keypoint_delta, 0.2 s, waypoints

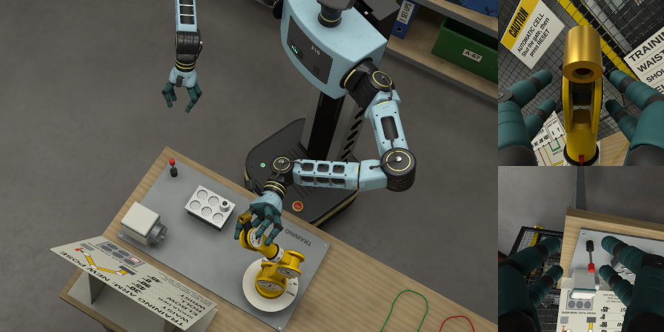R -163 1806 1096, -12 91 -40, 95 0 -30, 42, tips 19 -29 131, 19 29 131, -19 29 131, -19 -29 131. L 58 1583 565, -38 -13 -92, -68 71 18, 59, tips 19 37 131, 19 -38 131, -19 -37 131, -19 37 131. Camera 2837, 3 90 44, 100 -3 0

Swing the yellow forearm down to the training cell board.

R500500501503500498495500501t500500501i500500499m500500499r500500499 L500502498504496498498503500t500500500i500500500m500500500r500500500
